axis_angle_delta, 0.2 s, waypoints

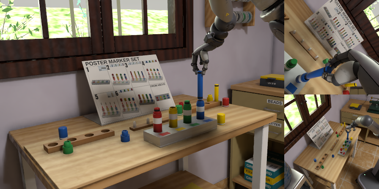R 240 -481 226, 0 -1 -100, 59 -80 1, 12, tips 13 26 104, 20 51 105, 6 50 105, -8 36 47. Base. Camera 444 533 365, 2 -98 -21, -100 -1 -4

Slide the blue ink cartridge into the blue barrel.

position: -0.2 0.0 -1.1; rotation: -0.99 -0.16 0.01 0.6; gripper: 0.0; thumb: 0.1 1.4 -0.4; index: -0.1 -0.7 -0.2; middle: -0.1 -0.7 -0.3; ring: 0.0 0.0 0.0
base: -0.1 -0.1 0.0
